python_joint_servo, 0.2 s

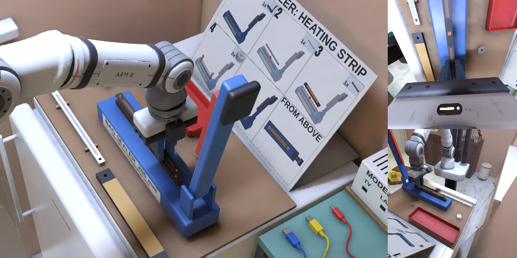R joints -2 24 99 0 56 100, 588 17 102, 0 0 -100, 99 -14 0, 13. Torso joints 430. Base. Camera 73 -575 1077, 46 46 -76, 75 -66 6
arm.servo_j([-0.032, 0.427, 1.732, -0.001, 0.985, 1.748])
arm.gripper.move(0.013)
torso.move(0.430)
base.move(0.000, 0.000, 0.000)

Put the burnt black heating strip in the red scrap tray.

arm.servo_j([-0.032, 0.410, 1.709, -0.001, 1.026, 1.748])
arm.gripper.move(0.000)
